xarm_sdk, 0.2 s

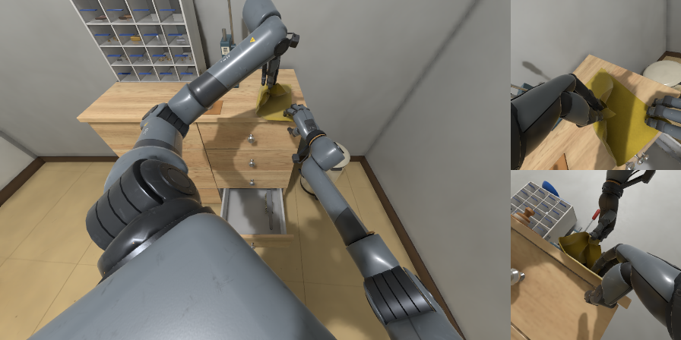R 586 352 769, 35 74 -57, 25 52 82, 41, tips 17 19 123, 26 76 125, 6 76 125, -15 75 121. L 590 458 879, -1 -1 -100, -87 -49 2, 0, tips 16 -38 124, 24 -52 125, 6 -51 125, -13 -48 121. Camera 103 54 1163, 44 44 -78, 71 -71 0
right.set_servo_cartesian([586.1, 351.9, 769.1, 125.0, -0.2, 154.6])
right.set_gripper_position(360)
right.move_thumb(17.0, 18.9, 123.3)
right.move_index(26.2, 75.8, 124.9)
right.move_middle(5.6, 76.3, 125.1)
right.move_ring(-15.1, 75.1, 121.2)
left.set_servo_cartesian([590.2, 457.9, 879.2, 179.0, -0.2, -60.8])
left.set_gripper_position(0)
left.move_thumb(16.1, -38.1, 124.4)
left.move_index(23.9, -52.5, 125.3)
left.move_middle(5.6, -51.4, 125.0)
left.move_ring(-12.6, -47.5, 121.2)

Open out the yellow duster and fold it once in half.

right.set_servo_cartesian([586.4, 351.8, 768.5, 125.1, -0.2, 154.6])
right.set_gripper_position(324)
right.move_thumb(17.1, 18.7, 123.3)
right.move_index(26.1, 71.6, 125.0)
right.move_middle(5.6, 71.8, 124.0)
right.move_ring(-15.5, 75.6, 121.1)
left.set_servo_cartesian([590.6, 457.7, 878.9, 179.0, -0.2, -60.8])
left.move_thumb(17.5, -50.3, 119.8)
left.move_index(22.8, -44.9, 122.7)
left.move_middle(5.6, -48.1, 123.2)
left.move_ring(-13.1, -47.4, 121.2)
